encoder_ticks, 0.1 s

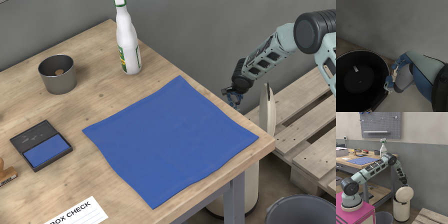R joints 19 63 14 83 -49 17 50, 1016 -195 484, -21 11 -97, 92 -32 -24, 12, tips 14 22 91, 14 57 91, 5 37 62, -8 34 56, -18 33 50. Camera -65 780 1852, 62 -39 -68, -61 -79 -10
2264,2760,2209,2991,1489,2241,2619,12,14,22,91,14,57,91,5,37,62,-8,34,56,-18,33,50

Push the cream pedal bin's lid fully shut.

2301,2730,2233,2988,1503,2269,2581,13,14,22,90,15,56,91,5,37,62,-8,34,56,-17,33,50
